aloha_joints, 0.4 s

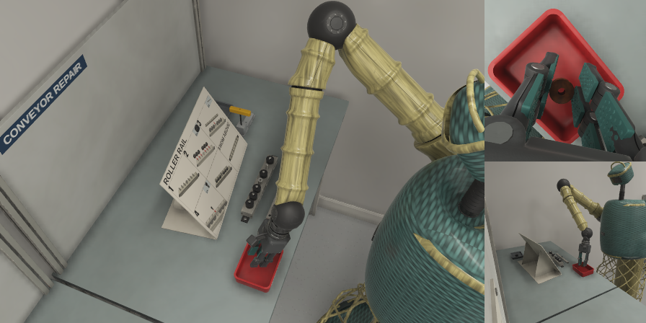R joints 126 0 54 131 72 38 91, 463 175 931, 23 24 -94, 71 -70 -1, 28. Torso joints 665. Base. Camera 141 669 2128, 37 -50 -78, -82 -58 -2
[2.198, 0.008, 0.938, 2.280, 1.251, 0.659, 1.581, 0.25, 0.665, 0.000, 0.000, 0.000]

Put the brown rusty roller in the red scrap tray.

[2.135, -0.009, 0.911, 2.270, 1.156, 0.680, 1.640, 0.00, 0.665, 0.000, 0.000, 0.000]
